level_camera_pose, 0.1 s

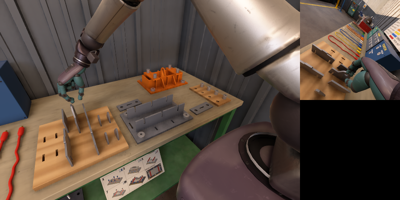R -290 303 454, 1 100 0, -86 0 -50, 13, tips 15 34 124, 23 62 125, 6 62 125, -10 40 65, -21 39 58. Base. Camera 434, 0 56 83, 100 -1 0
R427576364501600500414500450013t500500500i500500500m500500500r500500500l500500500 B500500500

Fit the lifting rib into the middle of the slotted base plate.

R421575361500600500414500450018t500497501i500501500m500502501r500500502l500500501
